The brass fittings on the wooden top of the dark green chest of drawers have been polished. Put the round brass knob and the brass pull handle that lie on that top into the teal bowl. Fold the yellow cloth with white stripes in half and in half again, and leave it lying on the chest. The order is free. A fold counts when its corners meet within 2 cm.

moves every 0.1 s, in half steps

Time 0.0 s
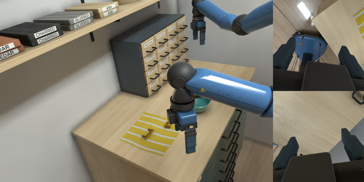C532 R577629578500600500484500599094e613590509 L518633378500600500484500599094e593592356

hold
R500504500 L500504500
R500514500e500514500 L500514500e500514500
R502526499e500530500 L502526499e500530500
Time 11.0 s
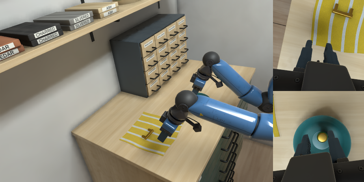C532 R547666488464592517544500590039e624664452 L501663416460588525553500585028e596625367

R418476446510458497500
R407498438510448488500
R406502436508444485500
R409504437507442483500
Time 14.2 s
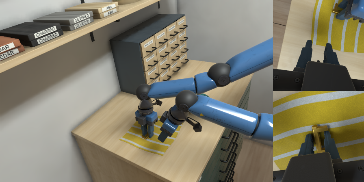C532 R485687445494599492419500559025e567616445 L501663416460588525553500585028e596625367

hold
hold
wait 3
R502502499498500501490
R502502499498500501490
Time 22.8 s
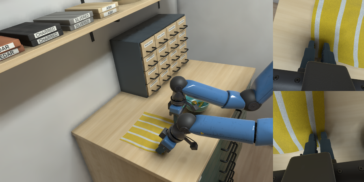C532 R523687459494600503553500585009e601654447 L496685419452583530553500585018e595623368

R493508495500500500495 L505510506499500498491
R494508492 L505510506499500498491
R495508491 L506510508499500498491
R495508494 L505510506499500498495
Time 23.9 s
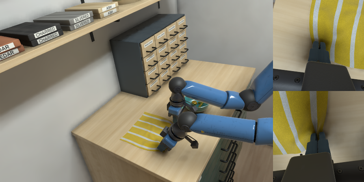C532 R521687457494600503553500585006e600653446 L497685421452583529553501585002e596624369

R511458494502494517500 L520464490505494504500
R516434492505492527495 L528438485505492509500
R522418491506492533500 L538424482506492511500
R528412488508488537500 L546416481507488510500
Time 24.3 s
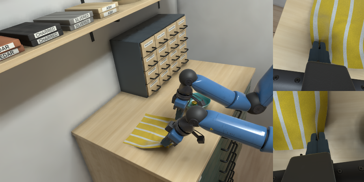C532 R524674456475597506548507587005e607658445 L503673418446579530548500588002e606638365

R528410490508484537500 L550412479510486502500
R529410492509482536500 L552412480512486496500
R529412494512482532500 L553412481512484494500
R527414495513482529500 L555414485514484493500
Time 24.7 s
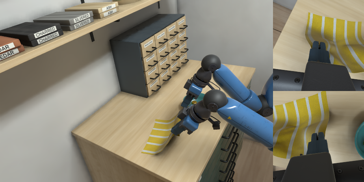C532 R531653454449586508533512594002e615661444 L515654413443576530538493592002e612644363

R526414498515482528500 L553412488513484491500
R519414502517482527500 L546412494513484491500
R507412505517484527500 L538410499514486493500
R479440511512490514500 L504438503508490494500
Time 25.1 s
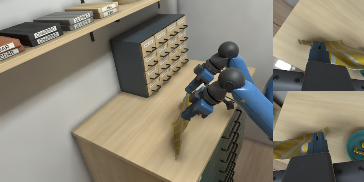C532 R535634454431572509518506598002e615661444 L525634412443576532527481594002e610642364

R445482515505496497500 L458480510501494497500
R422514515499498485500 L429514514
R418532516498500479500 L420530515498498501500
R421538514498500474500 L421536514
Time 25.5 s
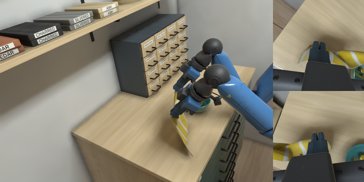C532 R520635457437577508517503599002e602655447 L512635415443577530524481595002e604635367

R428538513497500472500 L428536513499500503500
R431540511496500471500 L431538511497500504500
R433542510495500469500 L432540513
R436542511495500464500 L437540513
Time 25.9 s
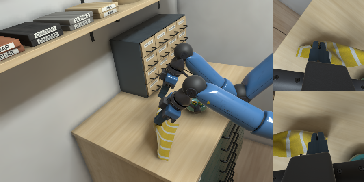C532 R504644460457590506517502599002e588644449 L496644417442577528524483596002e597626368

R443540512494500463500 L442538510
R448538509494500463500 L448536509499498503500
R456534507496500466500 L456532507500498504500
R461530507497500472500 L461530507502500508500
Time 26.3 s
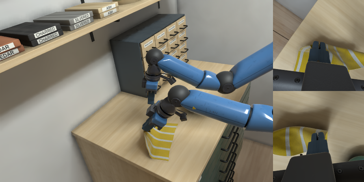C532 R492653462485599502518500598002e574627451 L484653419441576528523483596002e591614369

R461530507497500481500 L461530507508500520500
R458534506 L457534509518500538500
R464532505 L463532508519500546500
R477520503 L477518503518498543500
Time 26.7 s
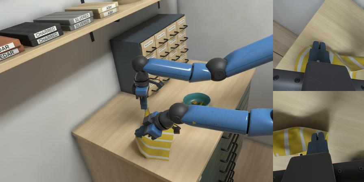C532 R484659463494600501518500598002e566612452 L476659421428561533527480594002e591616368

R489508501 L490508503513500529500
L498502501506500512500
R500500500 L500498500
hold
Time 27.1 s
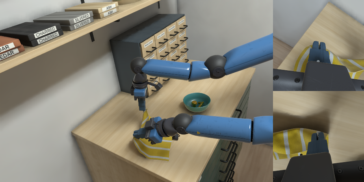C532 R482661464493600501518500598002e565610452 L473661421419545537530478593002e593620367

hold
hold
R524504494500502500500 L521504493497502495500
R551510485500504500500 L545510486494504488500
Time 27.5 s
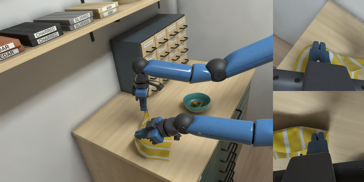C532 R485662463493600501519500598002e566614452 L476662420420548537530479593002e594623366

R572522478500506500500 L561518479492506484500
R585530476499506498500 L571522477490508480500
R583540477500506500500 L572536478491508478500
R575548479500508500500 L562542481492508480500
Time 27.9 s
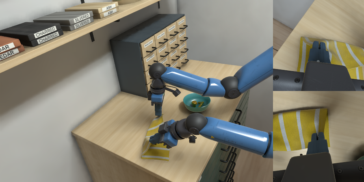C532 R502669458492600502523500597002e580636449 L491668416431562537532480593002e604638362

R563552483501506497500 L551546485492506480500
R549552486501506497500 L540548486493506481500
R537550490 L533546490494506485500
R529546492499504498500 L527544491494506485500
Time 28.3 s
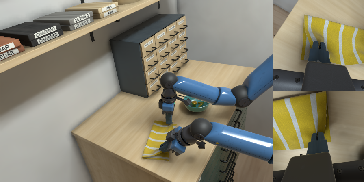C532 R513680455493600502527500596002e591647447 L500679413441572537534481592002e608642360

R521542493499504498500 L520538494495506487500
R516536496500504500510 L513532495495504491510
R510522502 L506518495497502495500
R505508506500500500517 L501504493499500498517
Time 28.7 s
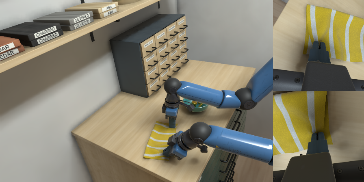C532 R515686455493600502529500596002e595650446 L502684412446576536535481592002e607642359

R505504509 L497500490
R504504512500500500524 L495500491500500500522
R501504511 L495502491
R502504508 L497502490499500498500
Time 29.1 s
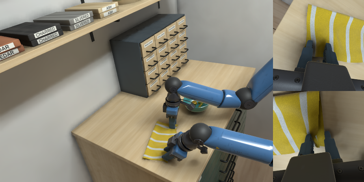C532 R516686457493600502529501596027e596651447 L502683410446576536535481592026e607642358

R501504506
hold
L497502499
hold
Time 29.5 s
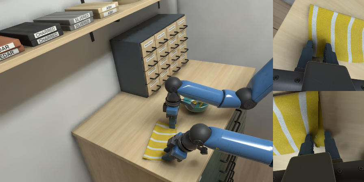C532 R516686457493600501529501596027e596651447 L502683409447576536535481592026e607642358

L498498501
L499480498
R501500502 L500456496
R500480500 L501430477
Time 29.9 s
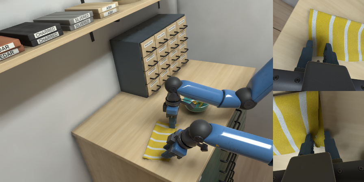C532 R516686457493600502529501596026e596651447 L502677408447577536535481592026e607642358

R497456495501500502500 L506414454500500500508
R484438470501500511500 L508416433
R470436441502500517500 L511424418500500500533
R457454417501500506500 L511436409
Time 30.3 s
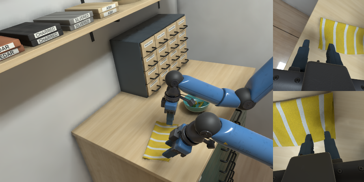C532 R512673449485599502529502596026e594649444 L504659393446576536535481592046e607644352

R448476403500500491503 L508450410500500500531
R445492398498500483500 L504468430
R447498397497500481509 L505482453
R455506400497500486500 L504492478
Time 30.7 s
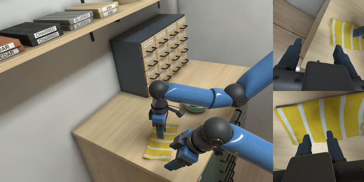C532 R500672426498600502530499596035e580636434 L505653379446576536535481592070e606645345

R463512407499500494503 L502496495
R474514428499500498500
R485510454
R493506477
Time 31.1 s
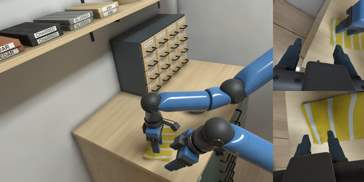C532 R495675411500600501530499596038e573625426 L505652379447576536535481592070e606645345

hold
R501500502500500500500
R501500502
hold
R500502500
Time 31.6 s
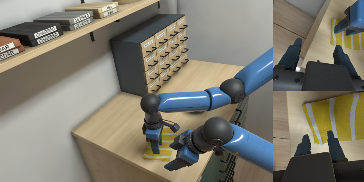C532 R495675411500600501530499596038e573624426 L505652379447577536535481592070e606645345

R500516500
R501530497500502500500
R503538496
R503540496500502500500
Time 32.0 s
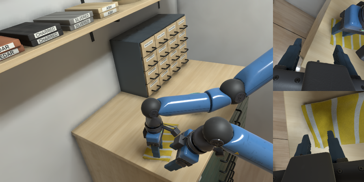C532 R495681411501600501530498595038e573625425 L505652379447577536535481592070e606645345

R501538497
R501530497500502500492
R504516503
R504504507500502500490
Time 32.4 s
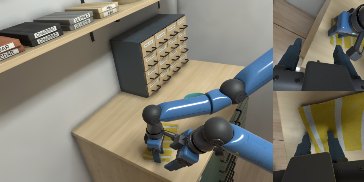C532 R495687410501600502532498595038e573625425 L505652379447576536535481592070e606645345

R505506509
R505506509
R505506509502500499490
R505506509502500499490
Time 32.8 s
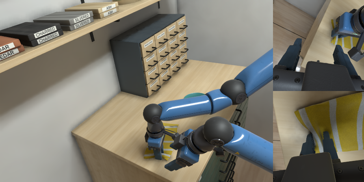C532 R496687412501600503532497595019e574626426 L505652379446576536535481592070e606645345

R504506507502498499491
R505506509502500499491
R504506507499500498495
R504506507
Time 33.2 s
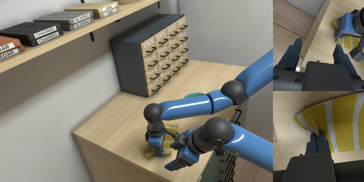C532 R496687414501600503532497595007e574627427 L505652379446576536535481592070e606645345

hold
hold
hold
R503482505496500502500
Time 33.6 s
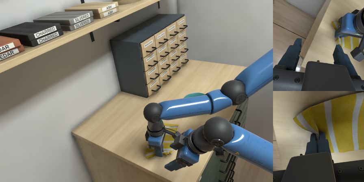C532 R496686414501600503532497595006e574627427 L505652379446576536535481592070e606645345

R506458511490500503500
R508440520485500506500
R511432530479500507500
R516436544472500508500
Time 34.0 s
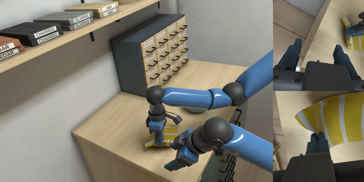C532 R498673420496599489532512594005e577633432 L505652379447576536535481592070e606645345

R520446555469500509500
R523464562462500513500
R522478565457500513500
R520488555464500512500
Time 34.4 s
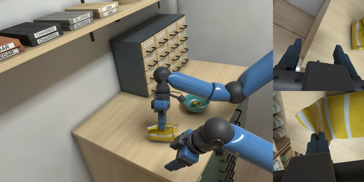C532 R503666433487591461530541586005e584640446 L505652379447577536535481592070e606645345

R515494542472500510500
R509498522484500504500
hold
hold
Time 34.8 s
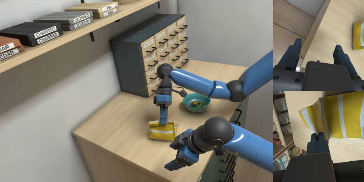C532 R504665437484586452528550582005e587643452 L505652379447577536535481592070e606645345

hold
hold
R505506513489500506500
R510516528478500509500
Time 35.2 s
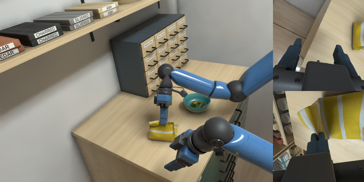C532 R505667439482583448527555579005e588644453 L505652379447576536535481592070e606645345

R516524539469500509500
R516530544464500512500
R514534540470500511500
R512534532480500508500
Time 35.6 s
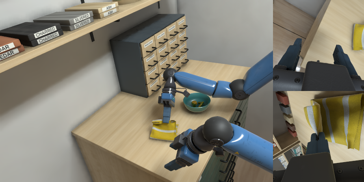C532 R508674448476567430522574564005e595648460 L505652379447577536535481592070e606645345

R511534526487500505500
R509536522492500502500
R507534519495500503500
R506528515496500502510
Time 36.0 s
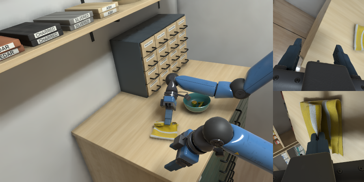C532 R510681453475562426520579559005e597648463 L505652379447577536535481592070e606645345

R504516507
R501504502
hold
hold
hold
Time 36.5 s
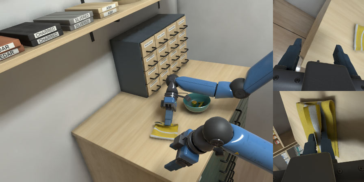C532 R510683453475562425520579559015e597648464 L505652379447577536535481592070e606645345

R507492519500500500504
R512484536500500500507
R515476542502500499500
R514472540510500497496
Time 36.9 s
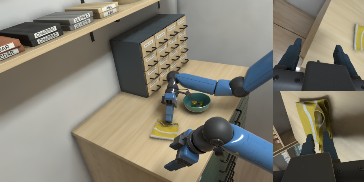C532 R512680460475562426520578559022e598648467 L505652379447577536535481592070e606645345

R508468525525500492500
R504466507540500486492
R502464499545500488500
R499468498544500493500
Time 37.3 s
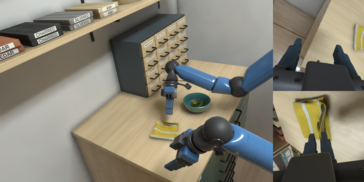C532 R513672463480581445525558577014e595647464 L505652379447577536535481592070e606645345

R499476498534502500500
R500484500522502504500
R502494499511500503500
R500498500
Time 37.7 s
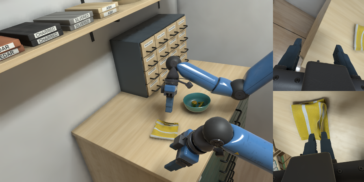C532 R513669463478590461526543586014e595648460 L505652379447577536535481592070e606645345

hold
hold
R500500496505490504500
R501502493511480508500
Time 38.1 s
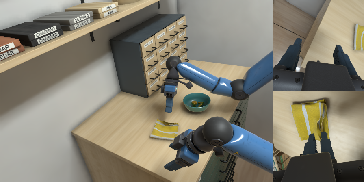C532 R513669463478590462522542588014e595648460 L505652379447577536535481592070e606645345

R499502489517470511500
R498502488521460514504
R500504487523454515500
R499504485525452514506
